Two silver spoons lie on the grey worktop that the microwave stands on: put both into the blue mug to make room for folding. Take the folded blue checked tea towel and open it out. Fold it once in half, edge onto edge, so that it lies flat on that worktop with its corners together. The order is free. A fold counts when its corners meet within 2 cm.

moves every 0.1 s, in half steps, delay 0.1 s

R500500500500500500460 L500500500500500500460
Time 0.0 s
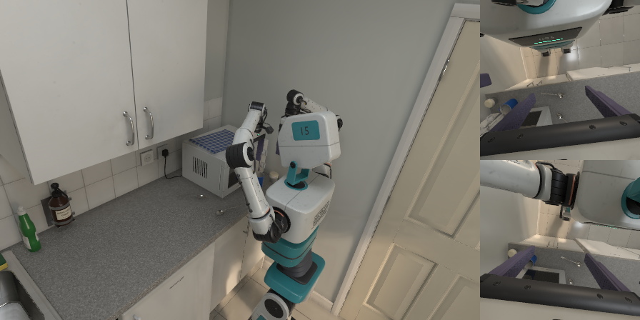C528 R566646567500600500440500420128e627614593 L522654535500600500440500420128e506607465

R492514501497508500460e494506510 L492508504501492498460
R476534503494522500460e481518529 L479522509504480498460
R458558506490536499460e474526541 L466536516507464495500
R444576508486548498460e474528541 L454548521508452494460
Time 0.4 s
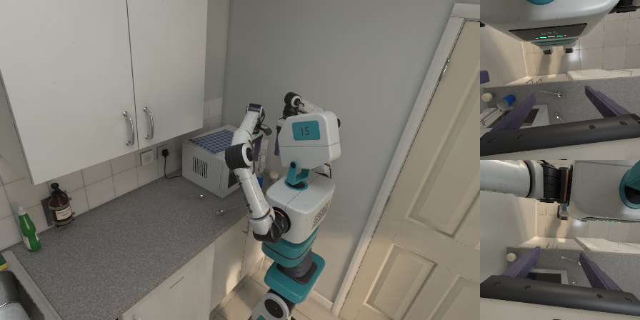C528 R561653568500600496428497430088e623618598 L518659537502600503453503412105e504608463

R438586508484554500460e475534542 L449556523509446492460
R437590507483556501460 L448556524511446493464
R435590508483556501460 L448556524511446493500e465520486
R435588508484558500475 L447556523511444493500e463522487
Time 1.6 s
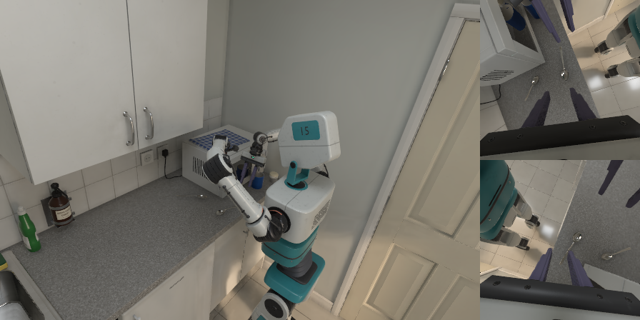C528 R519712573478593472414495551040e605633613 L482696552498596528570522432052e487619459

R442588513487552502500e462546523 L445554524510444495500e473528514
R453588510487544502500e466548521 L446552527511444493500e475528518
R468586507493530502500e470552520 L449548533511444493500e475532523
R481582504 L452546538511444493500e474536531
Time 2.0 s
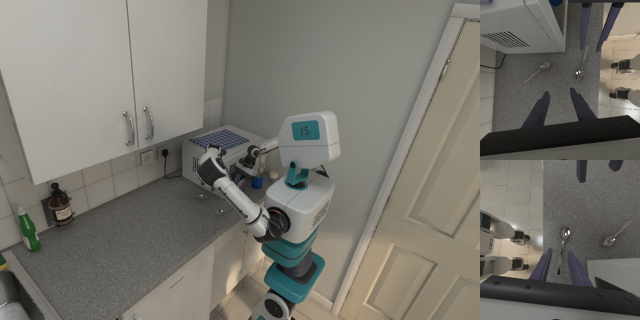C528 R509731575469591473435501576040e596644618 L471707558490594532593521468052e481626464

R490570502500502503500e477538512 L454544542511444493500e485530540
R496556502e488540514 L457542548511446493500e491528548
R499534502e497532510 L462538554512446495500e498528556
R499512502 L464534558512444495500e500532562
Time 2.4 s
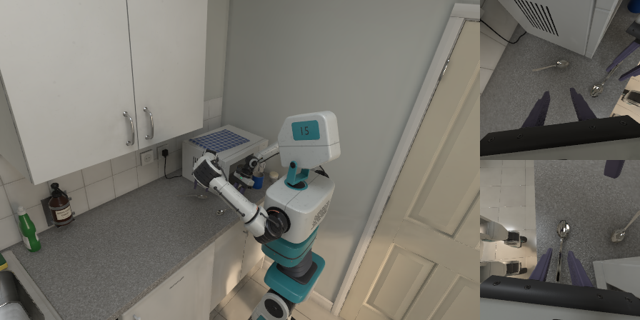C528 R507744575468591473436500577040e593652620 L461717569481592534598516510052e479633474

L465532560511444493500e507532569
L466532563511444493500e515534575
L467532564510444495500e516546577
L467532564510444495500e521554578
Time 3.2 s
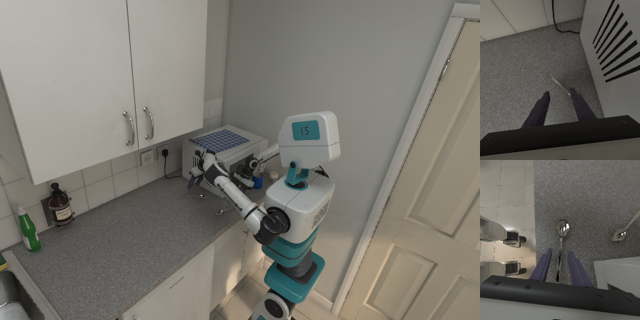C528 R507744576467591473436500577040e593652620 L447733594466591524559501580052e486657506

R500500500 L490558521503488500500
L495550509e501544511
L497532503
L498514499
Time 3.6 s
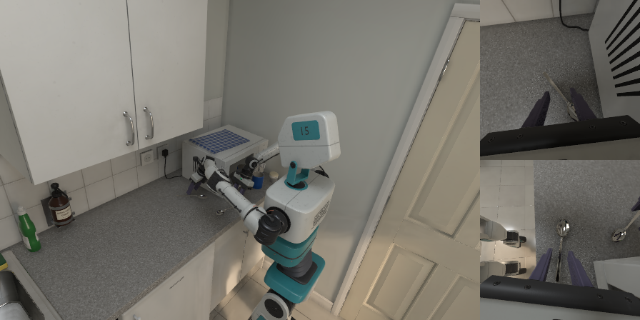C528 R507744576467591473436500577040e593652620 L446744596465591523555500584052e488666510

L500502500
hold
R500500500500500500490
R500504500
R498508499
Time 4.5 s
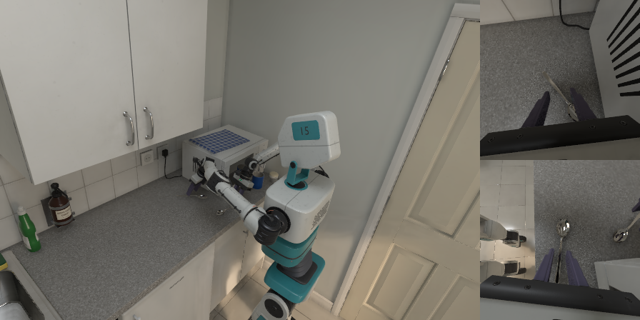C528 R507746575468591473435500576030e591654620 L446744596464591523555500583052e487666510

R497510500
R497510500500498500500
R497510500
R497512497500498500500
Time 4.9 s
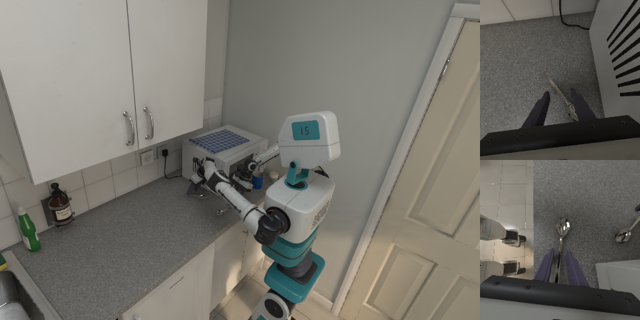C528 R506749575468591472434500575030e590655620 L446744596464591523555500583052e487666510

R498512499
R497510500
R499510502
R500510500
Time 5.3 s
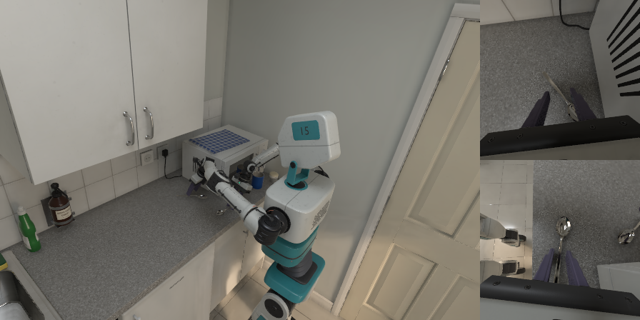C528 R506751575468591472434500575030e589656620 L446744596464591523555500583052e487666510

R500510500
R500510500
R500512500
R500500500
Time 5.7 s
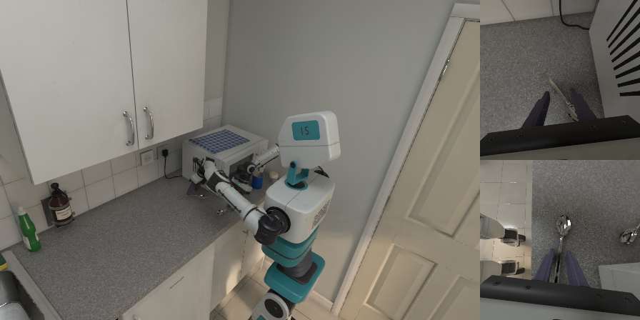C528 R506752575468591472434500575030e589657620 L446744596464591523555500583052e487666510

hold
hold
hold
hold
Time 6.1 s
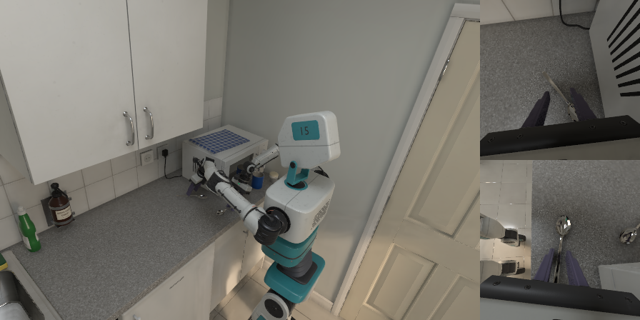C528 R506752575468591472434500575030e589657620 L446744596465591523555500583052e487666510

hold
R503500500498498499500 L493522502500502500494
R503500500498496499470 L486540504500504500500
L489542504
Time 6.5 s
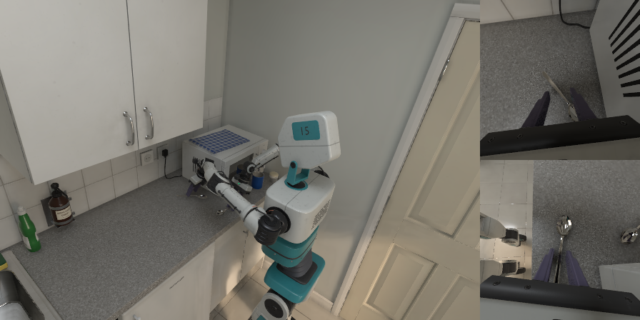C528 R506752575469591471433501574030e589658621 L444748597465591523556500583046e488670510

L496528502
L500514500
L499504502
hold
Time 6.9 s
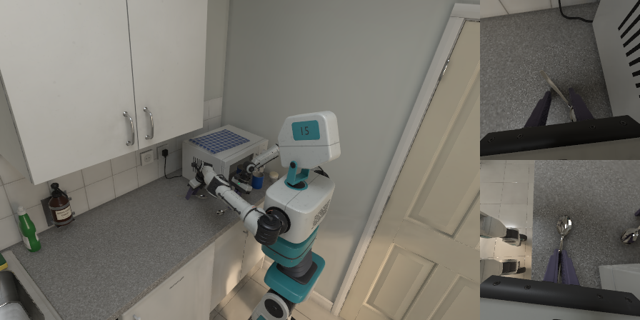C528 R506752575469591471432501574008e589658621 L444752597465591524557500582046e488673511

L502502501500500500460
L502502501500500500460
L502502501500500500460
L500502500500500500462
R500500500 L500502497
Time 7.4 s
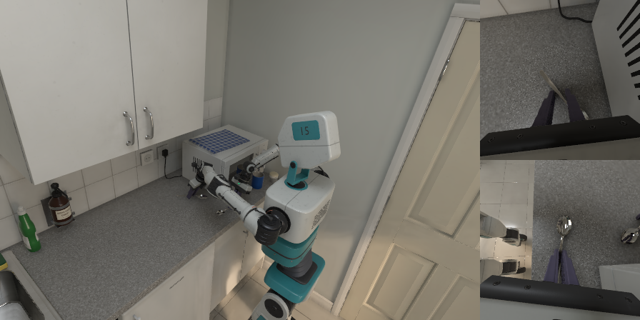C528 R506752575469591471432501574007e589658621 L444752597465590524557500582005e488673511

hold
R502494501 L498496499
R502466501 L502474494
R502436501 L506448490
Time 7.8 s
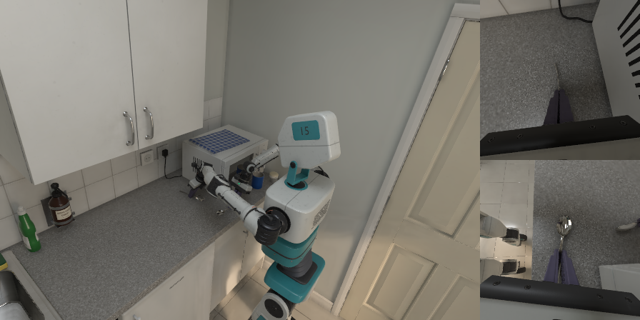C528 R506751575470591471432501574007e590656621 L444752597465591524557500582001e487671510

R503422503 L507436485
R505426504 L506440487
R503456503 L504464493
R500486500
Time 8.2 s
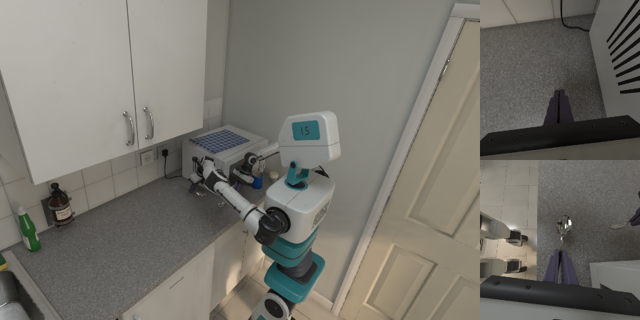C528 R507735576469591471432500574007e595651620 L445739594465590524557500582001e485662506

hold
hold
R516482521513500498500e509472492 L512488486507508504500
R533464541525498492500 L526478472516518509500
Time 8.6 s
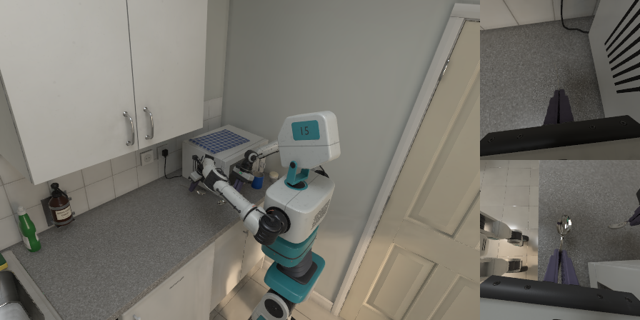C528 R507735576470591472432500574007e596649620 L446738594465590525557500582001e483659503

R545452552534498487500 L536468460523524509500
R551448561540498484500 L546468455525526508500e462440405
R554442569543496484500 L552464455526528509500e463458398
R562436579548496480500 L561460449529532512500e455488386
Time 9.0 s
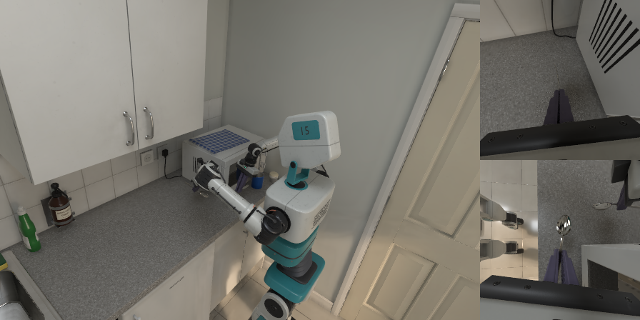C528 R517724589478598496430487571007e601638615 L454732585464581546571492570001e474646482

R570432585553496477500 L569454449532536514500e454512378
R570432588556496477500e517464477 L573452454535538514500
R570438591556496477500 L573452463535538514500
R570444591553498477500e515486492 L571456471535538514500
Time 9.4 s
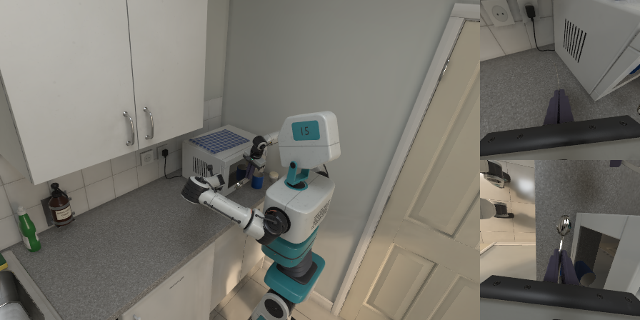C528 R532710607492594534425472560007e606629610 L469721575472562573588486545001e466651457

R570450588553498477500e512492495 L566458475535538514500e479590404
R567462585553496477500e512490492 L565460479534538516500e487606410
R563472580552496479500 L564462480532536514500e497618419
R556486571547496482500e502492494 L560464482531532513500e510624430
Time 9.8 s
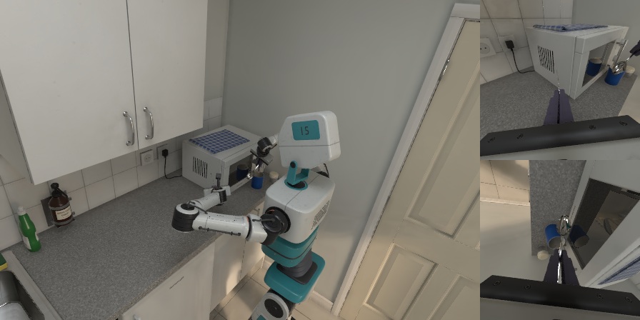C528 R546700626504574567418464545007e610627609 L484712569490538592598489515001e463672438

R549496563540498484500e497500500 L552464481529528512500e519612440
R543504552534498484500 L545470483527526512500e523588454
R536508544529498488500 L543474486523524509500e520560467
R524506531519498493500 L529482490516516506500e514536480
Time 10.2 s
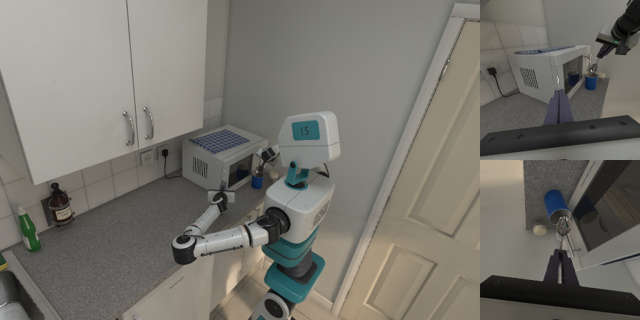C528 R557699638510551585413462532007e609628610 L495705565508519598600497493001e467691427

R511504512508500496500 L513492498
L503498500
hold
hold
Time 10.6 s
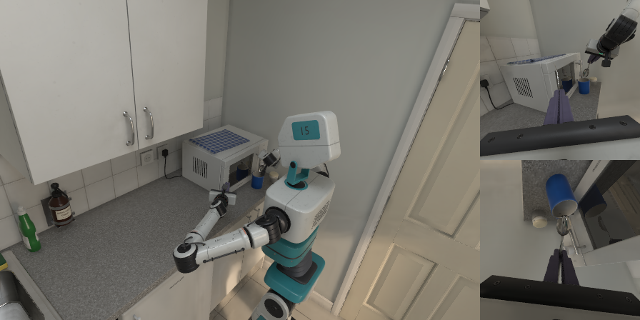C528 R559700641511546588412463530007e608628610 L498703565512514598599499488001e468693427

R499508504
R497520510501498498500
R494536510
R492546506
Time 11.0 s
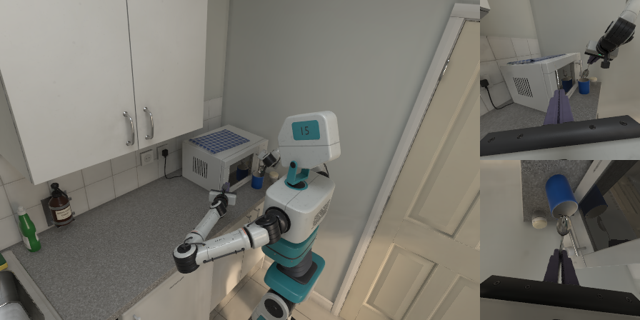C528 R558705643510545589412463529007e605630611 L498703565512514598599499488001e468693427

R492552504
R490552502
R489552501
R490552499
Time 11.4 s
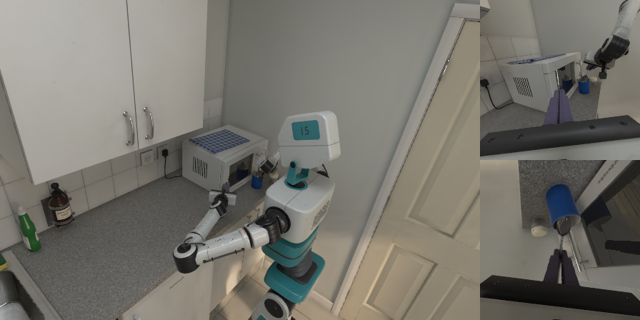C528 R556714643511545589412463529007e597636614 L498703565512515598599499488001e468693427

R490546499e473536514
R493536499497500500523e484528510
R497524500
R500510500500500500500 L500500500502500501500
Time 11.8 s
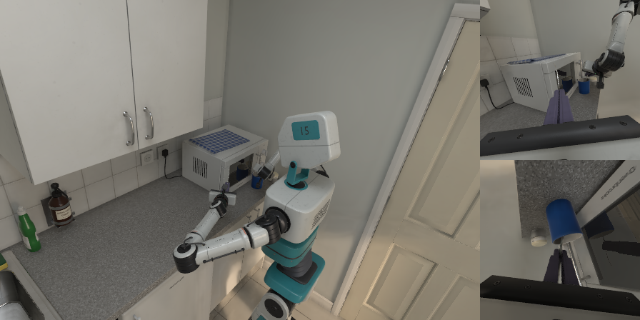C528 R554724643511546588412463530007e592642616 L498703565512515598599499488001e468693427

hold
L500500500
hold
hold
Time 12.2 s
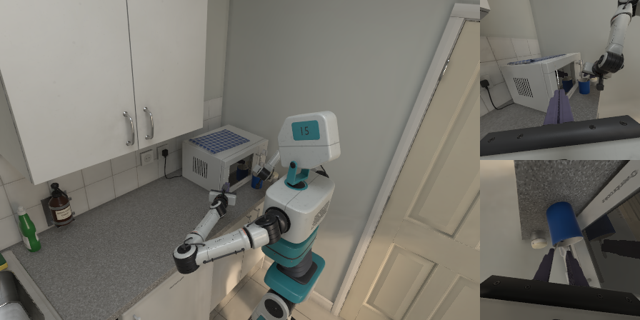C528 R555724643511545588412463530030e592642616 L498703565512514598599500488001e468693427

hold
R497486482
R494472461
R489456441
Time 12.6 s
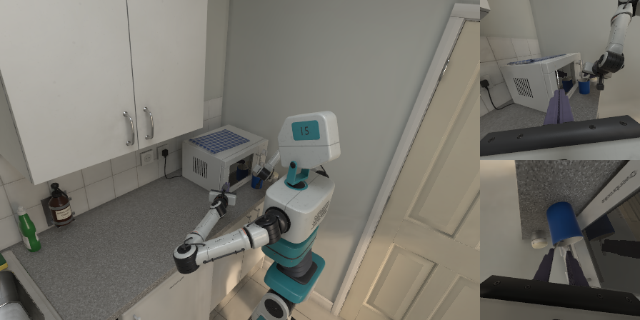C528 R554722641510546588412463529030e591640614 L498703565512514598599500488001e468693426

R487450432499502502510
R482454435488508508500
R478462442473518516500
R473466451462526523500
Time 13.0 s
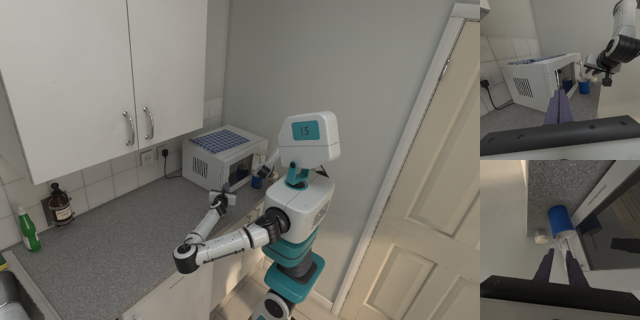C528 R550711625512555583416461538040e590634611 L498703565512514598599500488001e468693427

R471470454460528526500
R468472454458530528500
R463470453458530528500
R461468454458528528500
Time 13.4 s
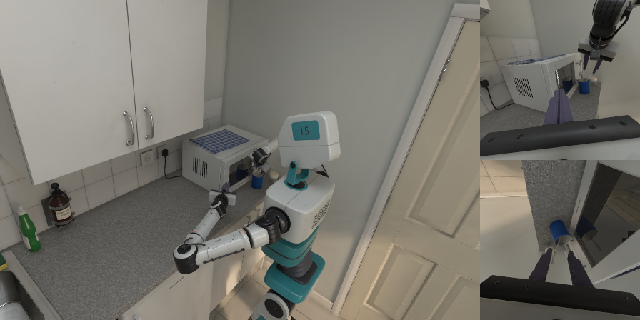C528 R544706616515577562433462564040e597633612 L498703565512514598599500488001e468693426

R463468453458528528500e520498504
R462468452458528528500e519498503
R459466452458528528500
R459466452460528526500
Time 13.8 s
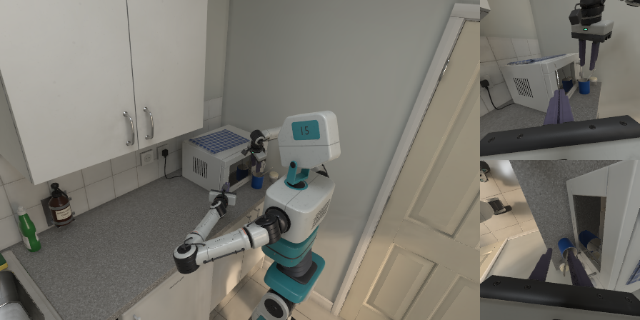C528 R535698606507595531457474586040e601633613 L498703565512514598599500488001e468693426

R459464452460528526500
R459464452458528528500
R456462453458528528500
R456460453458528528500
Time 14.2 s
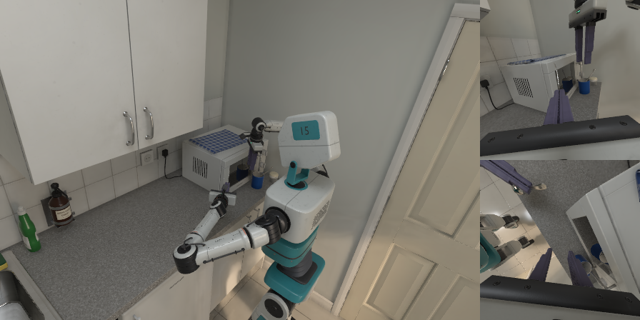C528 R525689594488599497483501598040e604636615 L498703565512514598599500488001e468693426

R455458454458528528500
R457464455458528528500e529518512
R455472457458530528500
R449486455458528528500
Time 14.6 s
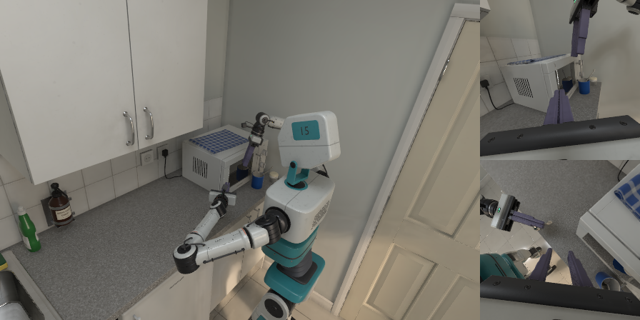C528 R517682585468591475499526596040e610641618 L498703565512514598599500488001e468693426

R445504454460526526500
R453518463468522523500
R465524473479516516500
R483516486488508508500
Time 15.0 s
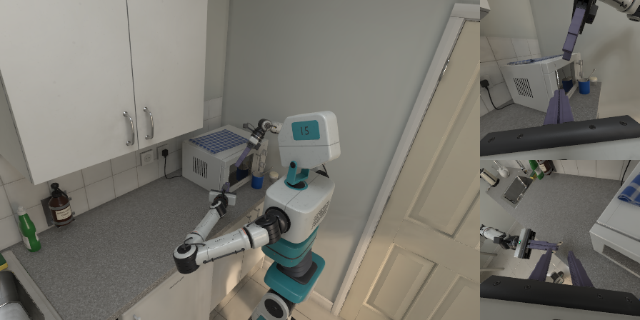C528 R506683576447575460510551585040e613648621 L498703565512514598599500488001e468693426

R494506495
hold
hold
R491514495
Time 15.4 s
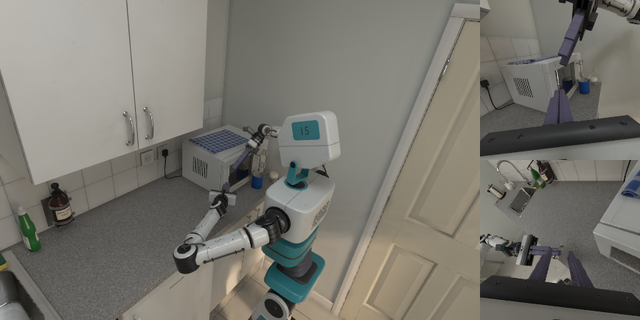C528 R504684575445573459510555583040e613649621 L498703565512514598599500488001e468693426

R481528489
R476534485
R477532483502500501500e479496498
R477532483e479496498
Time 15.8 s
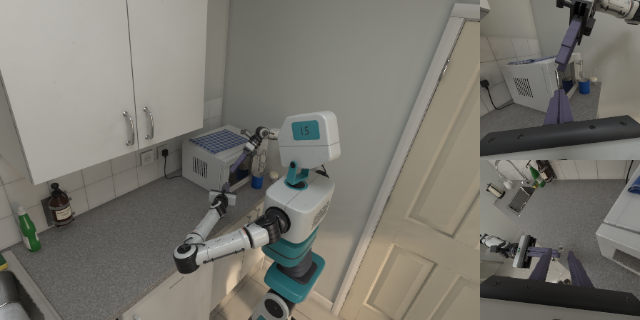C528 R500691572445573459510554583040e609649621 L498703565512514598599500488001e468693427

R478528486e476498498
R486518491
hold
hold
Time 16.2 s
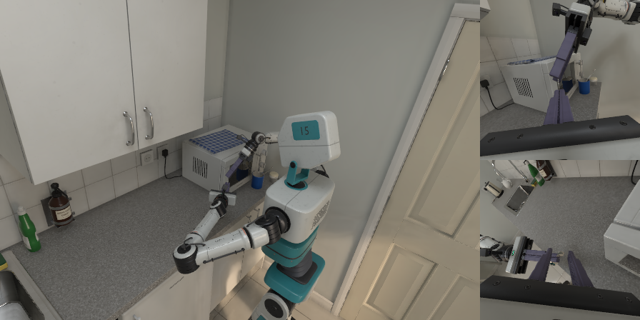C528 R497695570445573459510554583040e606648621 L498703565512514598599500488001e468693427

R502500501500500500460
R499500502
hold
hold
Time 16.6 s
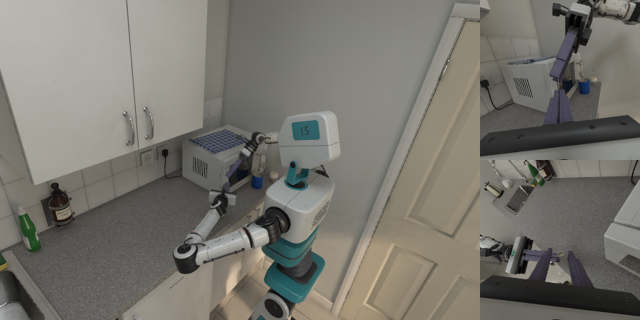C528 R497695570445573459510554583032e605648621 L498703565512514598599500488001e468693427

hold
hold
hold
hold
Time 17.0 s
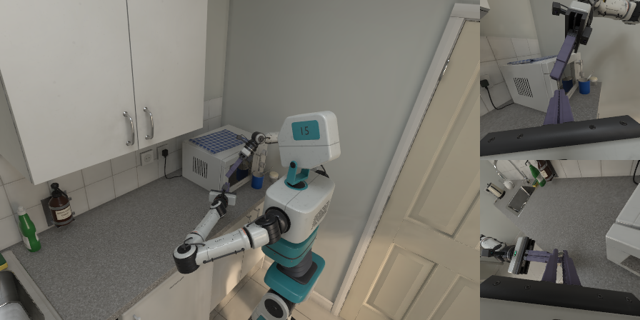C528 R497695569445572458509555583012e605649621 L498704565512514598599500488001e468694427

L500500500
hold
hold
hold
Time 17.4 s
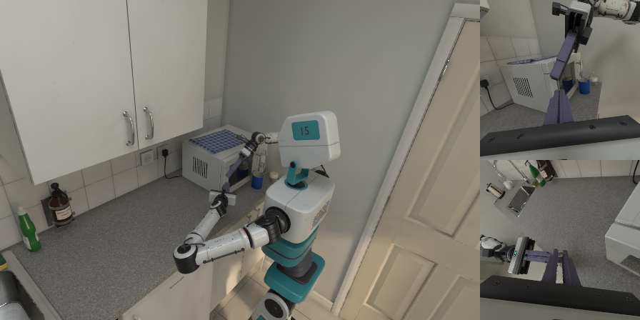C528 R497695570445572458510555583012e606649621 L498704565512514598599500488001e468694427

L500500500
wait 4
L500500497500500500529
hold
hold
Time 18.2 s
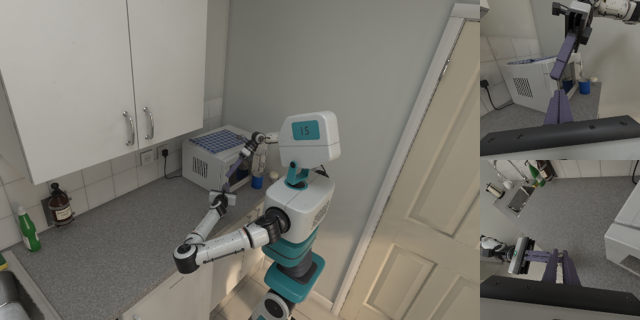C528 R497695570445572458510555583011e606649621 L498704565512513598599500488001e468695427

hold
L500500500
hold
R507498501506500500500 L499498489
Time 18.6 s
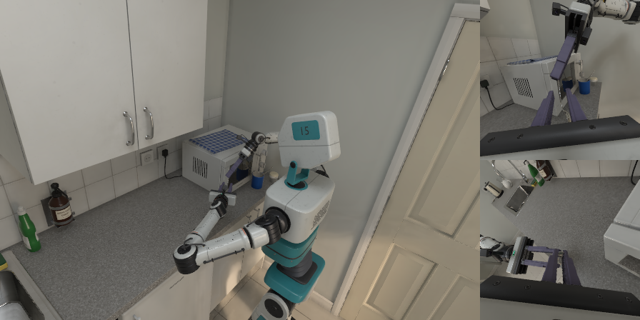C528 R497695570445573459510554584011e605648621 L498704565512514598599500488030e468694427

R519492506518502497500 L498492465
R531486516533504492500 L492488438e525478430
R543484526546506489500 L486488420e539468407
R539484528543506489500 L483492428498500499520e540460419
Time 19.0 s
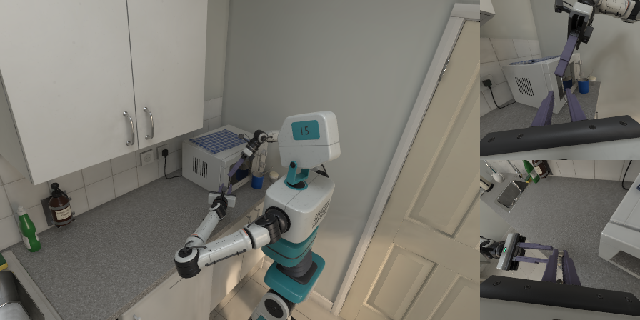C528 R502693573447581474513538592011e608640617 L497702556512514598599500488030e473689413

R526490522526504494500 L485494456497500500500e526462451
R514496517514502496500 L487498478494500500500e512468476
R510500516510500495500 L486502483494498500500e511474481
R511498512511500496500 L487502481496498499500
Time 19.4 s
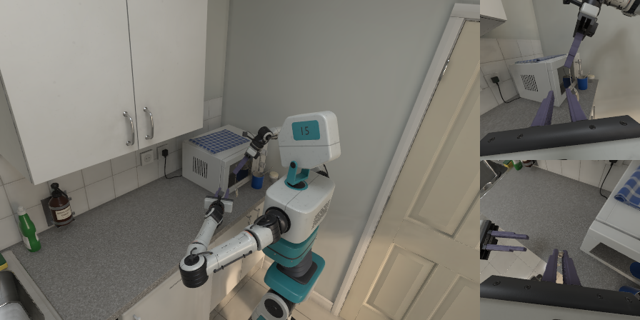C528 R507691578450586492517519597011e609635614 L494701546511517598599500489036e478682405

R511496512511502496500 L488502480496498499500
R512498513510502498500 L487502481494498500500
R511496515510502498500 L487500481494498500500
R510496513510502498500 L486500480496496499500
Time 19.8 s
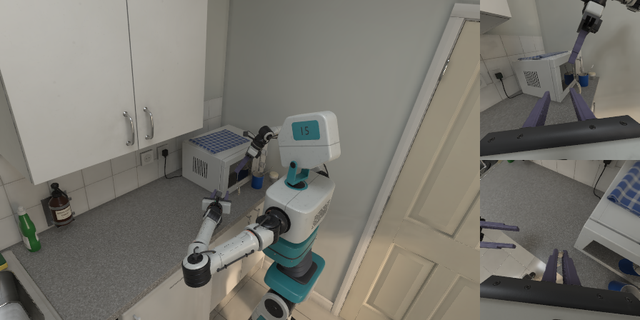C528 R510691580452588499518511598011e610633613 L491701542509520598600499491050e481676401

R511496512511502496500 L486500480496498499500
R519496527514502496500e515494494 L475502471491498498500e526494472
R530494549515502497500e531508497 L460504458487496500500
R538494561517502496500 L454498443484496497500
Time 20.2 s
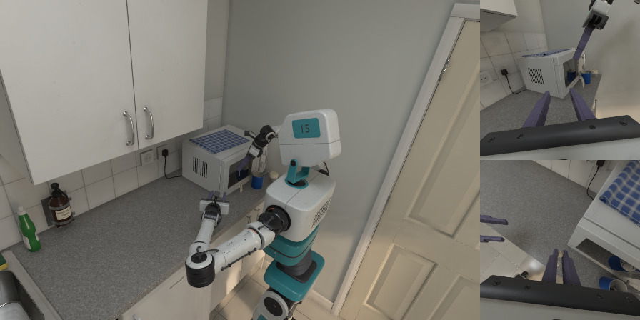C528 R513690585454589508520501598011e613632613 L486703537506525597600498495050e486676396

R540490570519502496500 L449490433483494499500
R546496588522502495500 L435502425480490499500
R550498608524504494500e552526510 L421508417476488498500
R552500615524504494500e552528507 L416508411474488497500
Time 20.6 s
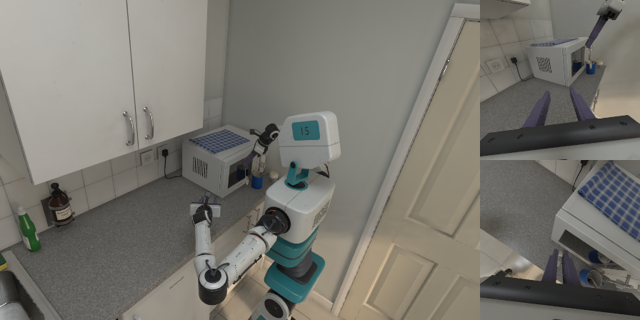C528 R522688603457587522521486597011e623637615 L473702522500537593600496501050e497680387

R551500616525504492500e549532507 L416508408471486497500
R549500615525504492500e542542512 L414508406471486497500
R543504604522504495500e534550516 L414508406473486498500
R528516566514502496500 L414508406473486498500
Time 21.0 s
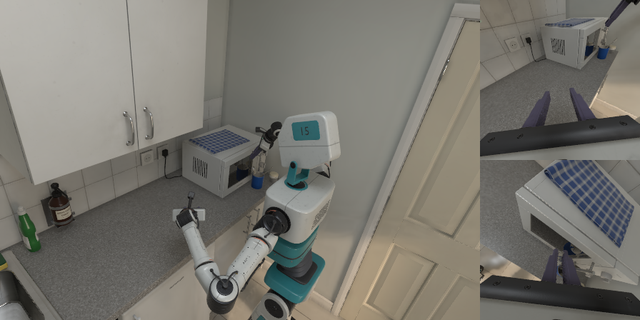C528 R533689628462584538522468592011e633646617 L455704501494555583599495511050e502682385

R512524529 L414508404473486498500
R500514506503500500500 L414508404470486498500e480492512
R498504499 L413508405470486498500e474492515
R500500500 L413508405470484498500
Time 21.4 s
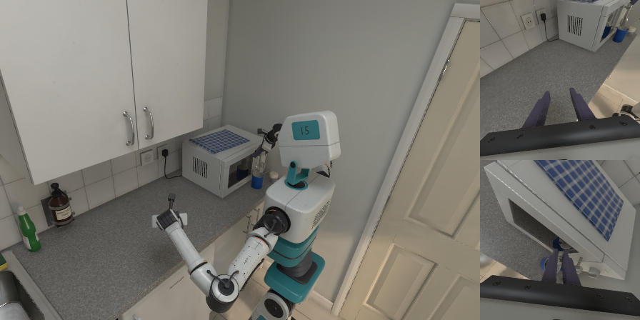C528 R536692634463583542522464591011e634649618 L438705481487570570598496521050e499680386

L421520410473484498500
L439544430480488499500
L458558454486492501500
L478556479492496501500
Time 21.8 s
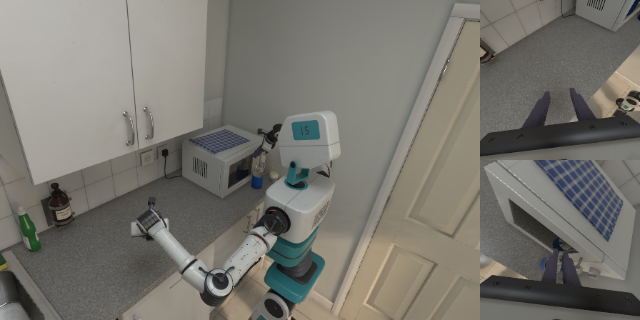C528 R536692634463583542522464591011e634649618 L423711464483580557595499530050e496678388

L492542494
L498522499
hold
hold
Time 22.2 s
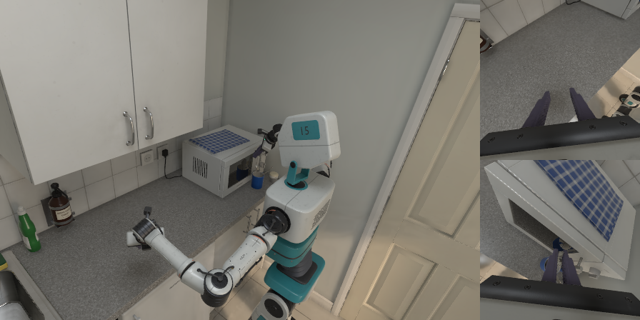C528 R536692634463583542522464591011e634649618 L422718462483582555595500531050e497679388

R498512499
R497526497498500499500
R498540499497500500500
R502546501
